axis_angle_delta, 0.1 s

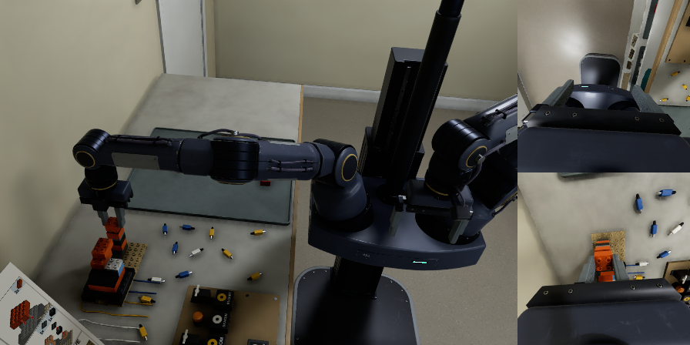R 246 -726 117, 0 1 -100, 0 100 1, 31. L 308 -21 264, 0 0 -100, 0 -100 0, 110. Base. Camera 945 -304 906, -77 -7 -64, -12 99 4

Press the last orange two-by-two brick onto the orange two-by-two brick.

right position: 0.0 0.0 -0.2; gripper: 0.0
left position: 0.0 0.0 0.0; rotation: -0.64 -0.77 0.02 0.1
base: 0.0 0.0 0.0
